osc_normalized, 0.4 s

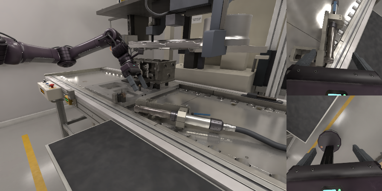R 340 -132 344, 0 0 -100, 0 -100 0, 110. L 602 380 165, 48 -33 -81, -34 -92 18, 110. Camera 631 -294 357, -2 94 -33, 100 2 -1

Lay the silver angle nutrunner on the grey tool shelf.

[0.000, 0.000, 0.000, 0.000, 0.000, 0.000, -1.00, 0.028, 0.017, 0.022, 0.051, 0.016, -0.008, -1.00]
